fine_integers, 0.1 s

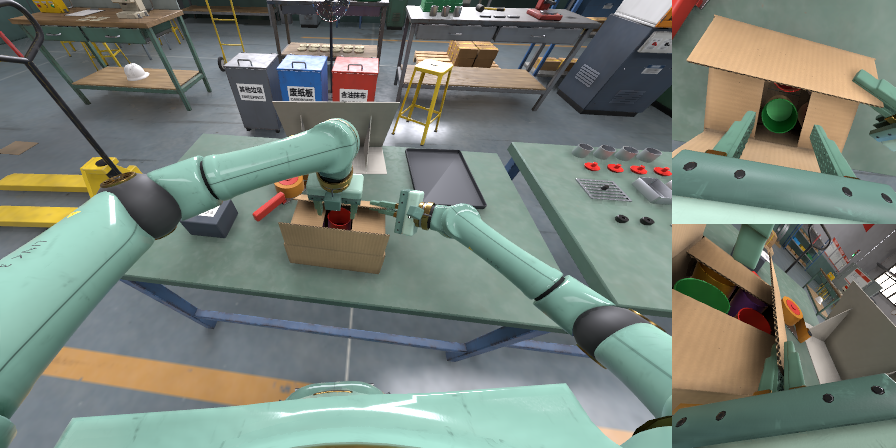R 563 -135 897, 55 79 -28, 58 -11 81, 3. L 507 -25 943, 18 -3 -98, -19 -98 0, 70. Base. Head -3 52. Camera 145 -4 1358, 61 -3 -79, -6 -100 0
56321,-13535,89722,13777,20782,18758,321,50667,-2520,94342,30976,-3041,2787,6987,0,0,0,-553,9067

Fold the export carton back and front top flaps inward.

55738,-13308,88883,11850,20210,18824,32,48403,-1886,97850,30613,-3006,4800,6987,-12,-14,0,-567,9069
